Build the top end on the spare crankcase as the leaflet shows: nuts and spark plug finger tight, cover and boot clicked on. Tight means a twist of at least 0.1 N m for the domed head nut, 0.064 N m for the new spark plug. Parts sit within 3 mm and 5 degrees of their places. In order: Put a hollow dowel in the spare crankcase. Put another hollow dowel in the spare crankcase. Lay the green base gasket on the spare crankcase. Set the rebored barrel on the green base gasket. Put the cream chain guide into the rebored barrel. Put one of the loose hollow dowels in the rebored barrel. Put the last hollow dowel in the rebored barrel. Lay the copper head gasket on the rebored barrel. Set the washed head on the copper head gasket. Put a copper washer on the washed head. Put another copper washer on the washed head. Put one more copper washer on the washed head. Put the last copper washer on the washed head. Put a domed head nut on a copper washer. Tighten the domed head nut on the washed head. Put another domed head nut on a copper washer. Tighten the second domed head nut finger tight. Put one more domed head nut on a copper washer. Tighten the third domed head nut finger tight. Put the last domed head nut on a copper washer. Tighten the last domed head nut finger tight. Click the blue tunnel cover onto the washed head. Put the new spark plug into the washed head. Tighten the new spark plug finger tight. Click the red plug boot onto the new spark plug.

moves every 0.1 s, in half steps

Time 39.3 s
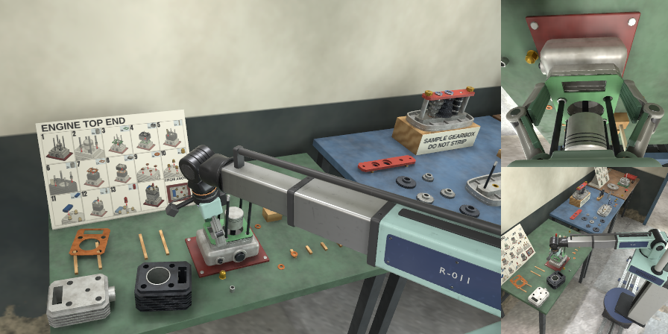C533 R490692471520598507464500593089e497632451

hold
R500502500
R500506500500500500514
hold
hold
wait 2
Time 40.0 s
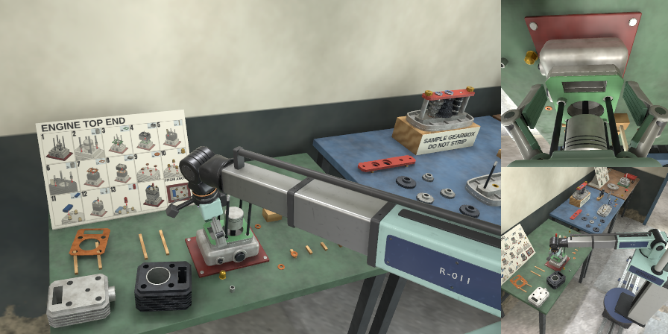C533 R490692471520598507464500593096e497633451

hold
R500466500
R500432500
R500396500
R501378498
R500370500
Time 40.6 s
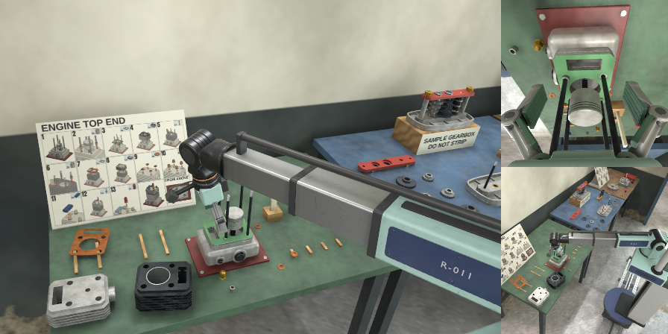C533 R490678471520598507464500593096e497620451

R499366497
R496364494500492500500
R489372480499480502483
R469418446498456505500
R449476411494434508467
